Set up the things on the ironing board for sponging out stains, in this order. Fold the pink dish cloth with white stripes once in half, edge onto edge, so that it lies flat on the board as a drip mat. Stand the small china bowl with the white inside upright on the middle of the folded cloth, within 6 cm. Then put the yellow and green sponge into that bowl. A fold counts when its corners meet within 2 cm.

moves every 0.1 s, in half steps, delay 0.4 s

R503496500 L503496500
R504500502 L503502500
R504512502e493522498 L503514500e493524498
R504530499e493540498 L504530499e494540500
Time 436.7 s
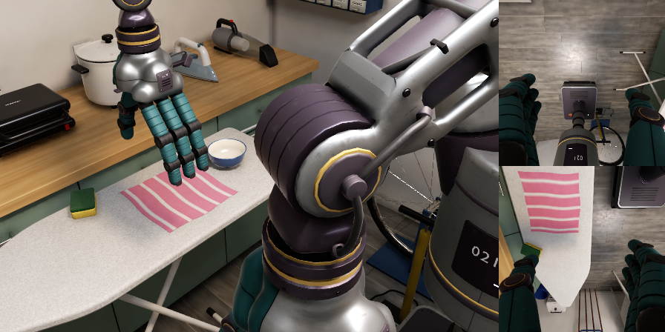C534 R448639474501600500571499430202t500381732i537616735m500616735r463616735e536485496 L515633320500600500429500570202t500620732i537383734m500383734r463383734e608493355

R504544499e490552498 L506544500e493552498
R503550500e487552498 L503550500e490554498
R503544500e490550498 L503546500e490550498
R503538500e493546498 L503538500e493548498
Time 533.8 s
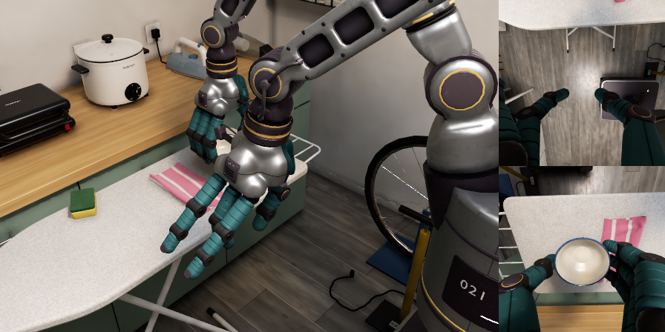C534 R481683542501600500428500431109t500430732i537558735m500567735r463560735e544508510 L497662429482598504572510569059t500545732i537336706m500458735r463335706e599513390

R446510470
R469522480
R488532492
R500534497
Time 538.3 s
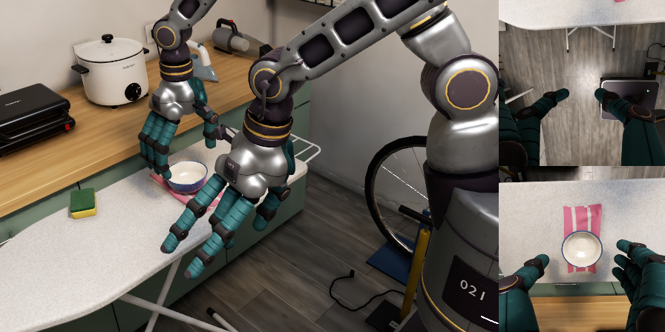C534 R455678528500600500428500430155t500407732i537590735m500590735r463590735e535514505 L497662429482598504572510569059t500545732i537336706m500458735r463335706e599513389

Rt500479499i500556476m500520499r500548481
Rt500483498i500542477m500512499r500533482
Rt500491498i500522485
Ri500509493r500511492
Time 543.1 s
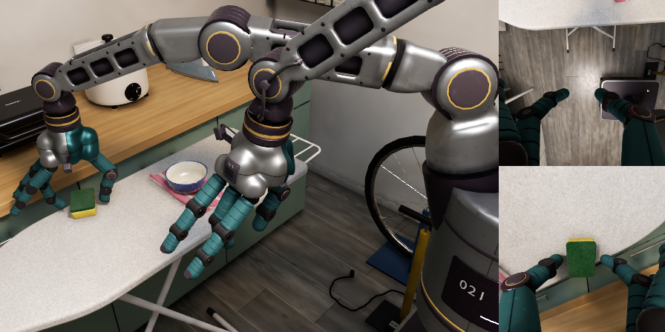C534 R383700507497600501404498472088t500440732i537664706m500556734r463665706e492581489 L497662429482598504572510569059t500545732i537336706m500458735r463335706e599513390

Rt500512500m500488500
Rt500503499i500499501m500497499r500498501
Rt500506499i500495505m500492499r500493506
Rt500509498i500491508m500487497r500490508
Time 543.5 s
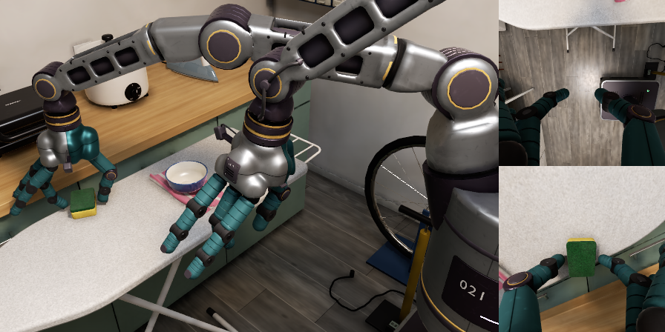C534 R383700507497600501404497472074t500447732i537664706m500549735r463665706e493580489 L497662429482598504572510569059t500545732i537336706m500458735r463335706e599513390

Ri500490508r500490508
Rt500508498i500490508m500489497r500490508
Rt500508499i500490507m500491498r500490507
Rt500507499i500489507r500489507
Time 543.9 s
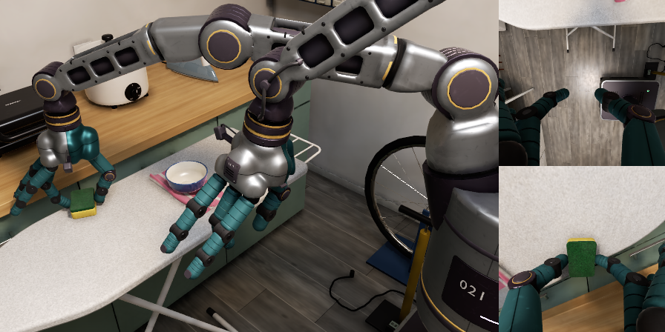C534 R383700507497600501404497472059t500454732i537663707m500542734r463663707e493580489 L497662429482598504572510569059t500545732i537336706m500458735r463335706e599513390

Ri500489507r500489507
Rt500504500i500489507m500495500r500489506
Rt500502500i500489506m500497500r500489506
R506494500i500493504m500498500r500494503
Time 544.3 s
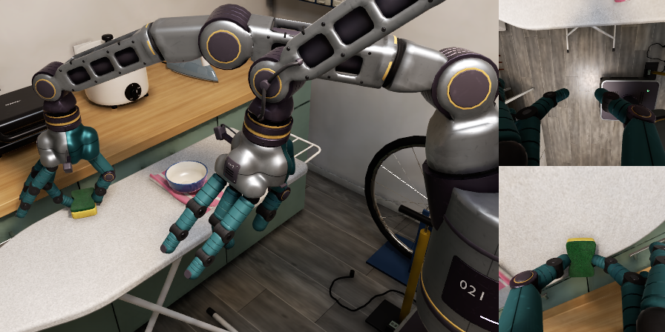C534 R383700507497600501404497472045t500460731i537650718m500533733r463649719e493580489 L497662429482598504572510569059t500545732i537336706m500458735r463335706e599513390

R507494499t500502500i500502499m500498500r500503499
Rt500501500i500509495m500498500r500510495
Ri500513492m500498500r500513493
Ri500513492r500512492
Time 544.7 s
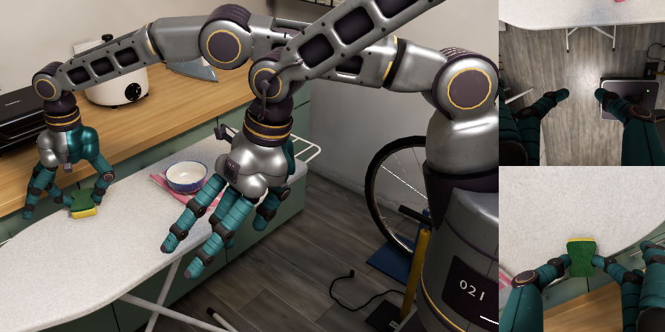C534 R383700507497600501404497472043t500462731i537638726m500533734r463637726e493580489 L497662429482598504572510569059t500545732i537336706m500458735r463335706e599513390

Ri500511492m500498499r500511493
R506480500i500509494r500509493
R506454500i500507495r500506495
R504434499i500505496r500506495
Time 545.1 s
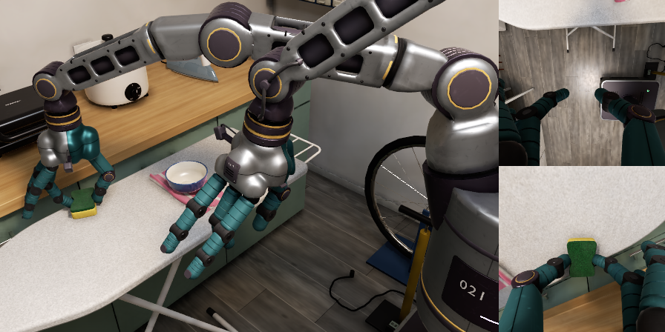C534 R383700507497600501404497472047t500461732i537642723m500536735r463642723e493579489 L497662429482598504572510569059t500545732i537336706m500458735r463335706e599513390

R504428499t500501500i500503497r500510492
R507430499i500503497
R510434502r500505496
R524444506i500502499
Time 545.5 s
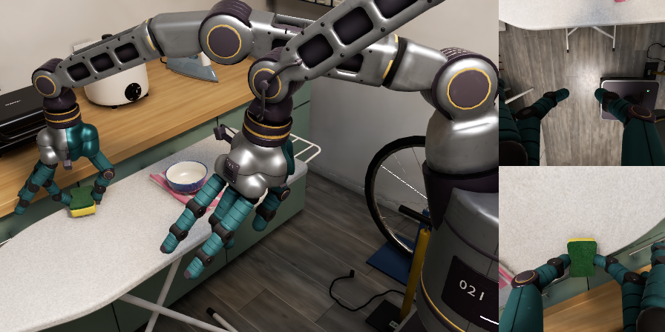C534 R383698507497600501404497472049t500461732i537654715m500538735r463653716e493577489 L497662429482598504572510569059t500545732i537336706m500458735r463335706e599513390

R543458512
R564472518
R582484523500500497500i500501499r500502498
R593490527
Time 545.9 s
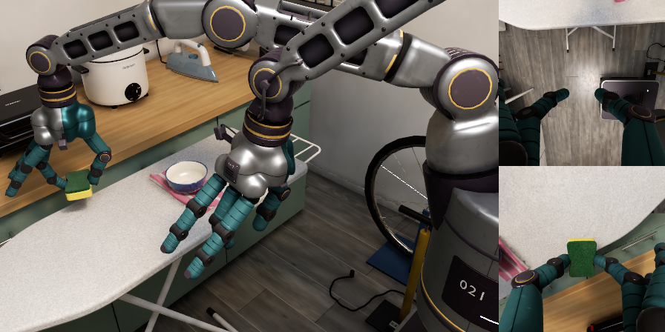C534 R384682507496600501404497472050t500460732i537659711m500538735r463660710e495568489 L497662429482598504572510569059t500545732i537336706m500458735r463335706e599513390

R596494527499500496500
R596494527i500499500
R595496528
R595494528
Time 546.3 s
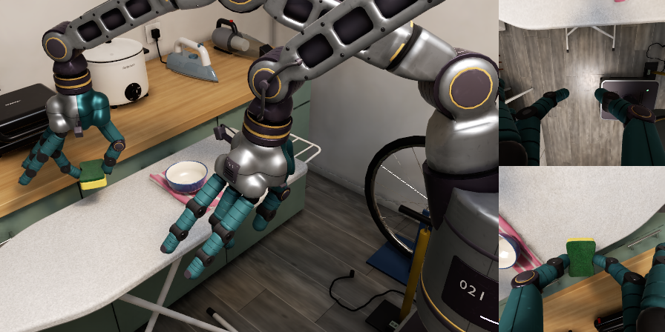C534 R396677511496600501404497472050t500460732i537660710m500538735r463660711e503549491 L497662429482598504572510569059t500545732i537336706m500458735r463335706e599513389

R596494530i500501500
R596494530499500493500
R596496530
R595496528i500500499
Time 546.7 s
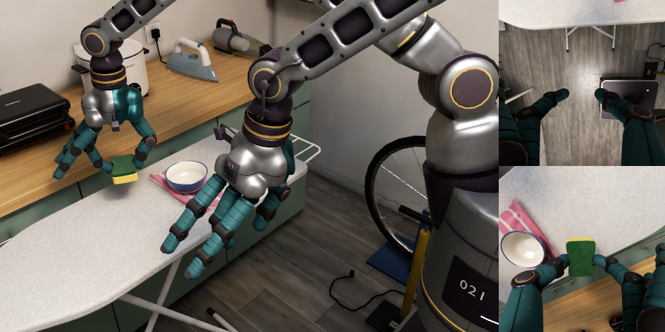C534 R416677516496600501404496472050t500460732i537660710m500538735r463658712e514532495 L497662429482598504572510569059t500545732i537336706m500458735r463335706e599513389

R593496529
R582500526
R563510519
R538512509
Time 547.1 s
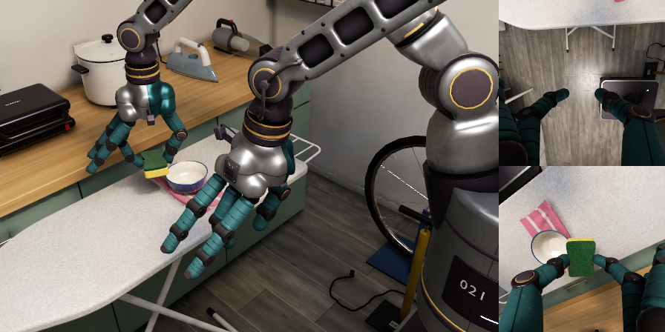C534 R436677522497600500404498472050t500460732i537661710m500538735r463658712e525521499 L497662429482598504572510569059t500545732i537336706m500458735r463335706e599513389

R517506504
hold
hold
R504496499500500497500
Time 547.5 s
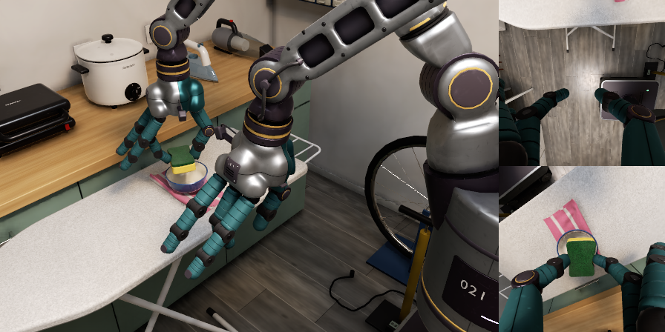C534 R453678527498600500404498472050t500460732i537655715m500538735r463658712e533514502 L497661429482598504572510569059t500545732i537336706m500458735r463335706e599513389

hold
hold
hold
R501512499
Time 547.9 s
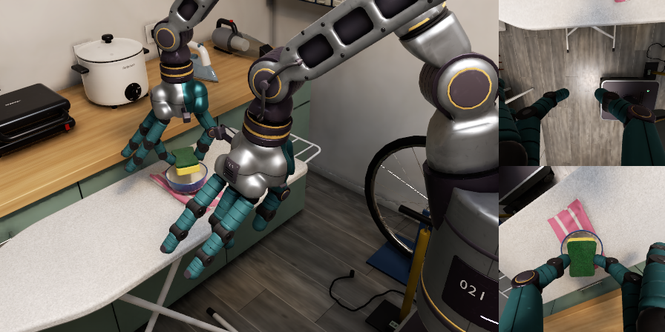C534 R455679528499600500404499472050t500460732i537655715m500538735r463658712e533514502 L497662429482598504572510569059t500545732i537336706m500458735r463335706e599513389

R501528499
R501530499
R503520500
R504514499
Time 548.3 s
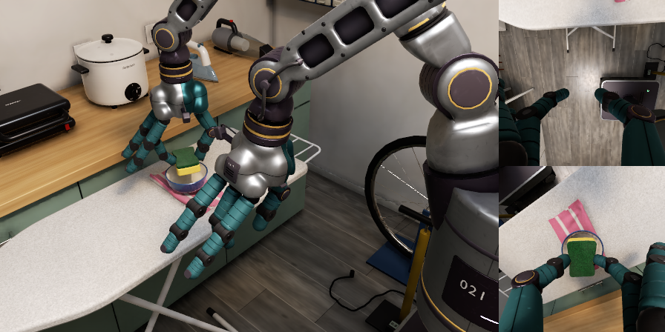C534 R455679528500600500404500472050t500460732i537655715m500538735r463658712e533514502 L497662429482598504572510569059t500545732i537336706m500458735r463335706e599513390

R504512499
R503512500
R503512500
R503508500
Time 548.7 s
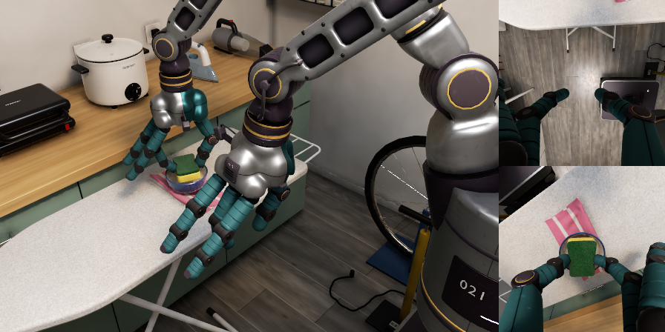C534 R455686528501600500404501472050t500460732i537655715m500538735r463658712e529518502 L497662429482598504572510569059t500545732i537336706m500458735r463335706e599513390

hold
hold
hold
hold
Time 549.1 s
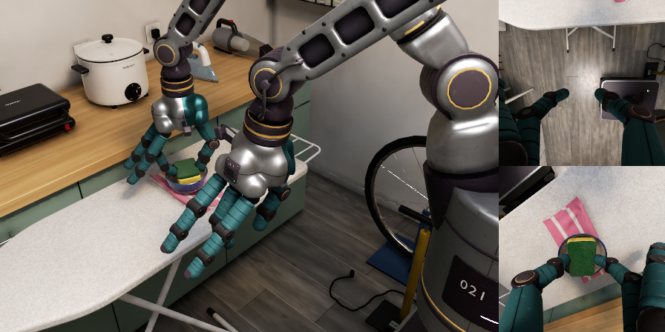C534 R455689528500600500404500472050t500460732i537655715m500538735r463658712e527520503 L497662429482598504572510569059t500545732i537336706m500458735r463335706e599513389

hold
R501496499
hold
hold
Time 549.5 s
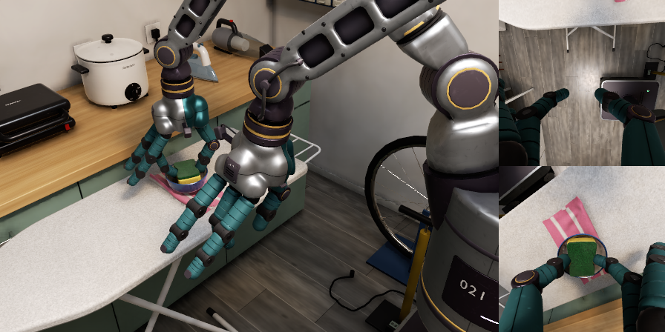C534 R455690528500600500404500472050t500460732i537655715m500538735r463658712e527520503 L497662429482598504572510569059t500545732i537336706m500458735r463335706e599513389

hold
Rt500501499i500504497m500498499r500505495
Rt500497500m500502500r500506494
Rt500493500i500506494m500507500
Rt500493500i500506494m500507500r500504496
Rt500494499i500506494m500506499
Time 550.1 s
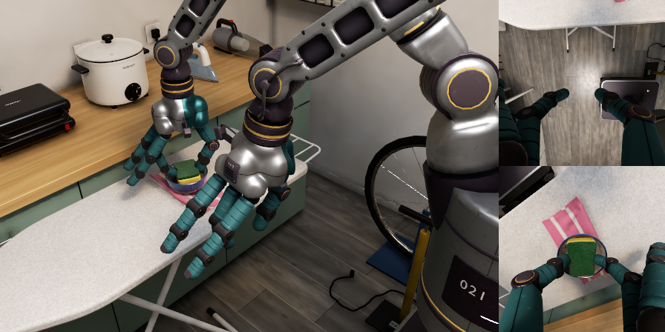C534 R455690528500600500404500472050t500460732i537655715m500538735r463658712e527520502 L497662429482598504572510569059t500545732i537336706m500458735r463335706e599513389

Rt500495499i500507494r500504496
R503498500t500495500i500507494r500508493
Rt500495500
R503490500t500495500i500506494m500505501
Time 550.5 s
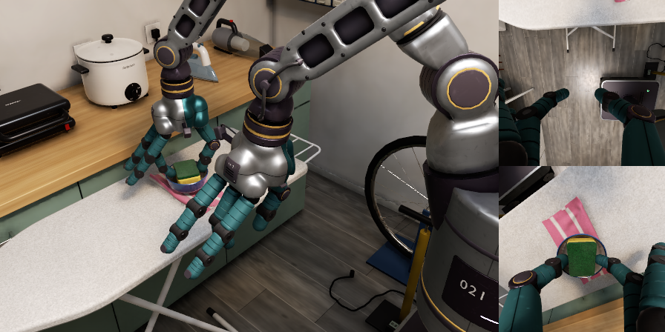C534 R455690528500600500404500472059t500455732i537657713m500543735r463658712e527520502 L497662429482598504572510569059t500545732i537336706m500458735r463335706e599513390

R503476500t500495501i500505495r500506494
R503462500t500490501i500505495m500511501
R504454499t500491500i500506494
R504446499t500495500r500506494
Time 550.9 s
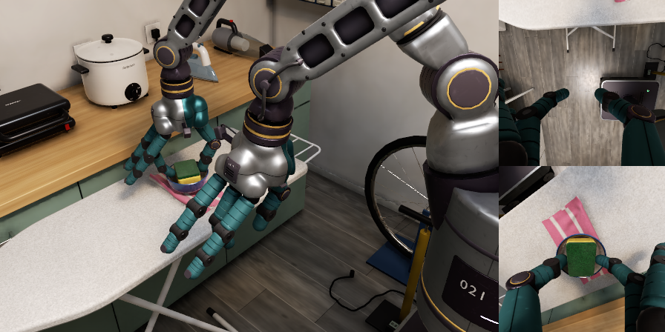C534 R455690528500600500404500472063t500452731i537660711m500544734r463659711e527520502 L497662429482598504572510569059t500545732i537336706m500458735r463335706e599513390

R504440499m500502500r500506494
R516436497t500496500m500505500
R536436489t500490500m500510500
R558434481t500488500m500512500
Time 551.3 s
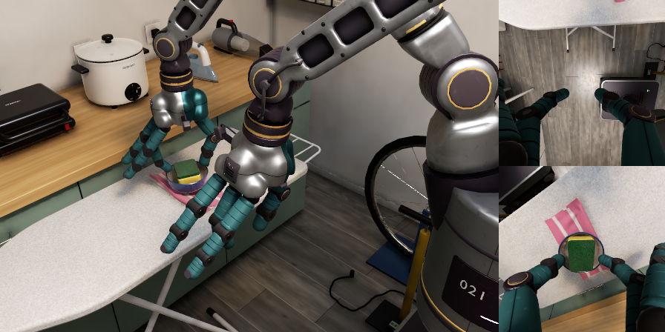C534 R455683528500600500404500472081t500444732i537660711m500553735r463660711e530516502 L497662429482598504572510569059t500545732i537336706m500458735r463335706e599513389

R572434476
R580436472
R584438471
R584438471
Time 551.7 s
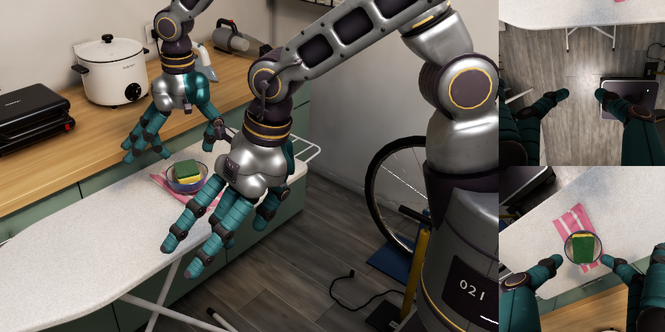C534 R458671526499600500404499472092t500439732i537660711m500559735r463660711e539509502 L497662429482598504572510569059t500545732i537336706m500458735r463335706e599513389

R582438472
R582438472
R584438471
R566450478
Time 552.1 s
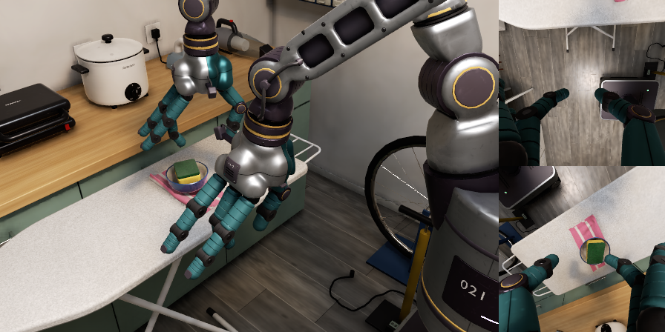C534 R474658521498600501404498472109t500430732i537660711m500567735r463660711e559497502 L497662429482598504572510569059t500545732i537336706m500458735r463335706e599513389

R535474491
hold
hold
hold
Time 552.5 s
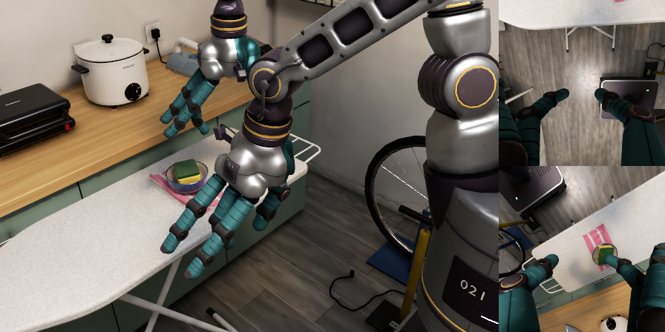C534 R491645514497600501404498472109t500430732i537660711m500567735r463659711e582489505 L497662429482598504572510569059t500545732i537336706m500458735r463335706e598514389

hold
hold
R507492499
hold
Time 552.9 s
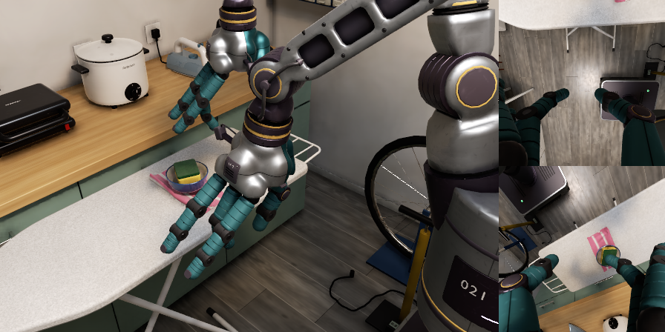C534 R494642513499600500404499472109t500430732i537660711m500567735r463659711e586489505 L497662429482598504572510569059t500545732i537336706m500458735r463335706e598514390

R504496499
hold
hold
hold
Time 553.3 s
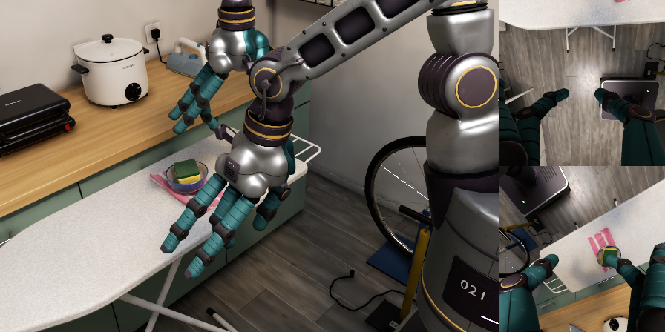C534 R495642513500600500404500472109t500430732i537660711m500567735r463659711e586489505 L497662429482598504572510569059t500545732i537336706m500458735r463335706e599513390

hold
hold
hold
hold
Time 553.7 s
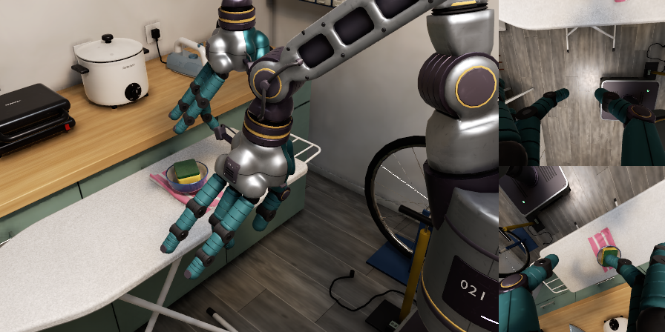C534 R495642513500600500404500472109t500430732i537660711m500567735r463659711e586489505 L497662429482598504572510569059t500545732i537336706m500458735r463335706e599513390

hold
hold
hold
hold
hold
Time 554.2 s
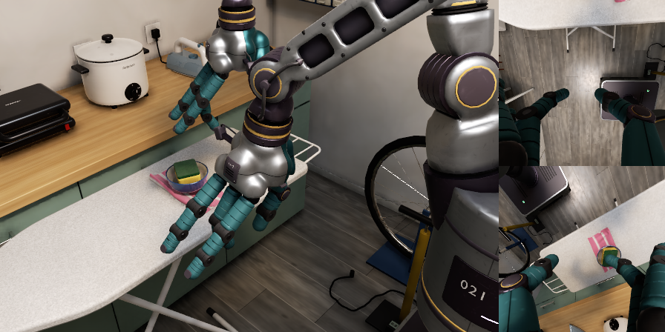C534 R495642513500600500404500472109t500430732i537660711m500567735r463659711e586489505 L497662429482598504572510569059t500545732i537336706m500458735r463335706e599513390

hold
hold
hold
hold
hold
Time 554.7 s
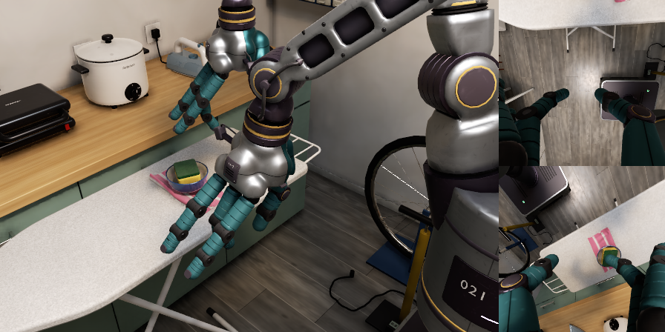C534 R495642513500600500404500472109t500430732i537660711m500567735r463659711e586489505 L497662429482598504572510569059t500545732i537336706m500458735r463335706e599513390

done
